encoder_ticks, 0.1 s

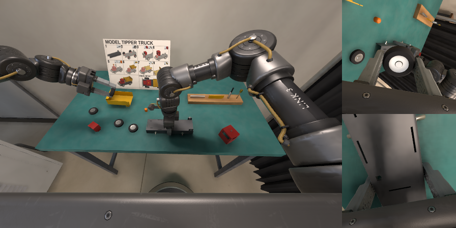R joints 100 -3 -110 99 -68 6 -77, 449 9 14, 0 0 -100, 100 -3 0, 73. L joints 116 63 -123 104 -27 41 -21, 531 274 190, 11 -81 -57, 8 -57 82, 49. Torso joints 706. Base. Head 0 52. Camera 125 0 535, 62 0 -79, 0 -100 0
3180,2014,792,3172,1274,2119,1169,73,3364,2764,652,3226,1742,2509,1815,49,706,0,0,2048,2050,2638

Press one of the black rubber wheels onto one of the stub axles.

3180,2013,792,3170,1274,2120,1168,60,3364,2764,652,3226,1742,2509,1815,39,706,0,0,2048,2050,2638
